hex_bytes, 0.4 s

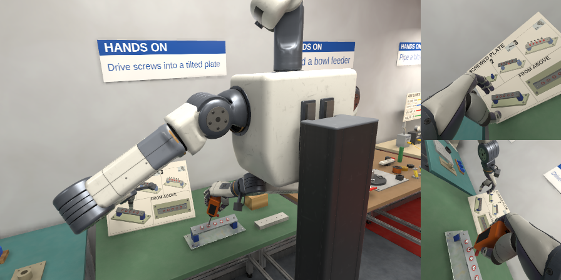R -11 500 865, -24 87 42, -87 -38 31, 36, tips 17 22 124, 22 72 126, 3 73 126, -12 62 121, -28 68 109. L -375 506 945, -16 91 39, 32 42 -85, 50, tips 15 -14 124, 23 -79 126, 6 -79 125, -10 -40 66, -21 -39 59. Base. Camera 701, -1 26 97, 100 5 0

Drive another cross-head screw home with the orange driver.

7F37FB7E0808807698CA07EC7F680D8008008007FC80D7FF7FF7FD8008008008008008008008008008007A0800800800800800800800800800800800800800800800800800800
